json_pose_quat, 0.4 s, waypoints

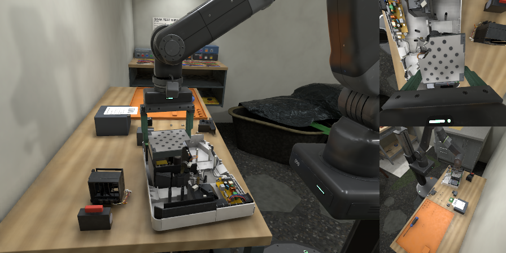R 581 -7 114, 0 0 -100, 97 23 0, 100. Camera 566 523 379, -7 -91 -41, -100 6 5
{"arm": {"position": [0.581, -0.007, 0.114], "rotation": [0.002, -0.622, -0.783, 0.000], "gripper": 0.100}}

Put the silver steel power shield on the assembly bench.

{"arm": {"position": [0.581, -0.007, 0.128], "rotation": [0.001, -0.622, -0.783, -0.001], "gripper": 0.090}}
